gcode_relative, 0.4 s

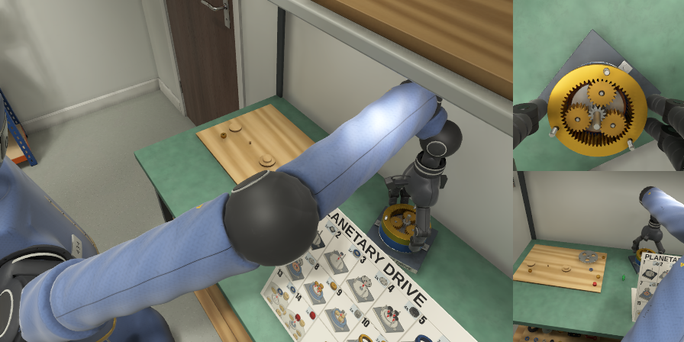R 888 -417 81, 0 0 -100, 49 87 0, 116, tips 0 -72 176, 15 66 178, -15 67 178. Base. Camera 293 -747 844, 34 62 -71, 87 -49 -2

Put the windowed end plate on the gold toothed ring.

G91 G1 X-0.3 Y-0.1 Z23.4 A0.0 B0.0 C0.0 S114.6
M100 (thumb) 0.0 2.9 0.0
